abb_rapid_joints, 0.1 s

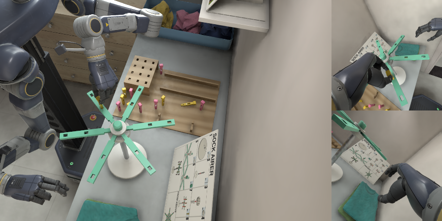R joints 105 18 -10 109 85 -108 -65, 255 -476 1049, 59 -2 -81, 80 21 57, 70, tips 15 4 125, 24 89 126, 6 89 125, -10 40 66, -21 39 60. L joints -5 84 -62 109 62 -93 71, 299 -158 1158, -16 -20 -97, -78 63 0, 7, tips 16 -31 124, 15 -62 125, 6 -45 65, -10 -43 57, -21 -41 53. Torso joints 629. Base. Camera 623 -575 1893, -10 50 -86, 97 25 3
T_ROB_R: MoveAbsJ [105.4,18.0,-10.2,108.9,85.0,-108.1,-64.9], vmax, fine, tool0;
T_ROB_R: g_MoveTo 70.3;
T_ROB_R: Set_thumb [14.9,3.9,124.6];
T_ROB_R: Set_index [23.8,89.2,125.5];
T_ROB_R: Set_middle [6.3,89.1,125.4];
T_ROB_R: Set_ring [-9.8,40.4,66.3];
T_ROB_R: Set_little [-20.9,38.7,59.9];
T_ROB_L: MoveAbsJ [-5.2,84.4,-61.7,109.1,62.0,-93.2,70.7], vmax, fine, tool0;
T_ROB_L: g_MoveTo 7.1;
T_ROB_L: Set_thumb [16.4,-31.1,123.9];
T_ROB_L: Set_index [15.5,-61.6,125.0];
T_ROB_L: Set_middle [6.5,-44.7,64.7];
T_ROB_L: Set_ring [-10.4,-42.6,57.0];
T_ROB_L: Set_little [-21.2,-40.8,52.5];
Set_torso [629.3];
Set_base [0.0,0.0,0.0];

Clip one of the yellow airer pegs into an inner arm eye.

T_ROB_R: g_MoveTo 70.7;
T_ROB_R: Set_index [23.9,89.3,125.5];
T_ROB_R: Set_middle [6.3,89.2,125.5];
T_ROB_R: Set_ring [-9.8,40.5,66.3];
T_ROB_R: Set_little [-20.8,38.7,59.9];
T_ROB_L: MoveAbsJ [-5.0,83.7,-62.3,109.6,61.3,-92.8,70.7], vmax, fine, tool0;
T_ROB_L: g_MoveTo 0.0;
T_ROB_L: Set_thumb [15.4,-37.1,123.0];
T_ROB_L: Set_index [16.3,-56.0,123.5];
T_ROB_L: Set_middle [6.4,-44.8,64.7];
T_ROB_L: Set_little [-21.1,-40.7,52.5];
Set_base [-0.1,0.0,0.0];
